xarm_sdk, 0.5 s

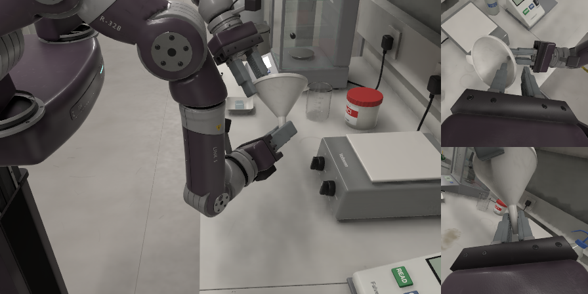R 520 -30 174, 71 69 12, 50 -62 61, 18. L 470 17 253, 43 -49 -75, -81 -58 -9, 32. Camera 379 -728 598, 1 84 -55, 100 -4 -3
right.set_servo_cartesian([520.3, -29.8, 173.6, 79.3, -51.7, 142.6])
right.set_gripper_position(163)
left.set_servo_cartesian([469.6, 16.5, 253.2, -173.5, -40.6, -58.9])
left.set_gripper_position(290)

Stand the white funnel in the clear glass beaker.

right.set_servo_cartesian([520.6, -29.9, 173.0, 79.3, -51.7, 142.6])
right.set_gripper_position(127)
left.set_servo_cartesian([469.6, 16.8, 252.6, -173.5, -40.6, -58.9])
left.set_gripper_position(0)
